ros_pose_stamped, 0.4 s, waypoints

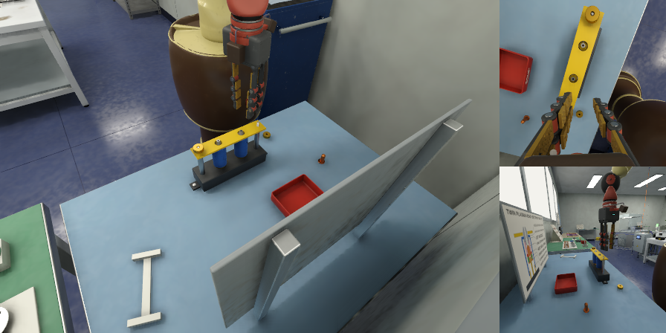R 400 -218 1003, 0 1 -100, -98 -22 0, 37. Camera 785 -570 1377, -46 45 -76, 67 74 4
pose: {position: {x: 0.4004, y: -0.2184, z: 1.0029}, orientation: {x: -0.780, y: 0.626, z: 0.003, w: 0.003}}
gripper: {position: 0.0369}

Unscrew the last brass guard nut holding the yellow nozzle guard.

pose: {position: {x: 0.4079, y: -0.3395, z: 0.9943}, orientation: {x: -0.623, y: 0.783, z: 0.001, w: -0.003}}
